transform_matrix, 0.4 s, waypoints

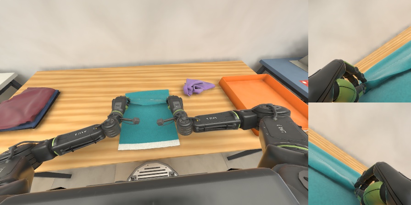R 475 -129 23, 58 6 -81, 81 -1 58, 0, tips 16 45 121, 20 58 126, 3 57 126, -12 50 122, -28 53 109. L 494 124 25, 59 -8 -80, -81 1 -59, 0, tips 21 -47 121, 27 -60 126, 5 -52 123, -13 -51 121, -28 -53 110. Base. Head -5 52. Camera 96 -7 527, 61 -5 -79, -9 -100 0
right matrix: -0.023 0.812 0.583 0.475 0.998 -0.012 0.057 -0.129 0.053 0.583 -0.811 0.023; gripper: 0.000; thumb: 0.016 0.045 0.121; index: 0.020 0.058 0.126; middle: 0.003 0.057 0.126; ring: -0.012 0.050 0.122; little: -0.028 0.053 0.109
left matrix: -0.057 -0.805 0.590 0.494 -0.997 0.014 -0.077 0.124 0.054 -0.593 -0.804 0.025; gripper: 0.000; thumb: 0.021 -0.047 0.121; index: 0.027 -0.060 0.126; middle: 0.005 -0.052 0.123; ring: -0.013 -0.051 0.121; little: -0.028 -0.053 0.110
base: 0.000 0.000 0.000
head: -0.089 0.906

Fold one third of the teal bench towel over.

right matrix: -0.023 0.812 0.583 0.475 0.998 -0.013 0.057 -0.129 0.053 0.583 -0.811 0.027; gripper: 0.006; thumb: 0.015 0.034 0.125; index: 0.021 0.059 0.126; middle: 0.004 0.060 0.126; ring: -0.012 0.058 0.121; little: -0.028 0.060 0.109
left matrix: -0.057 -0.805 0.590 0.494 -0.997 0.014 -0.077 0.124 0.054 -0.592 -0.804 0.030; gripper: 0.006; thumb: 0.015 -0.034 0.124; index: 0.021 -0.059 0.125; middle: 0.004 -0.060 0.125; ring: -0.013 -0.060 0.121; little: -0.027 -0.060 0.110
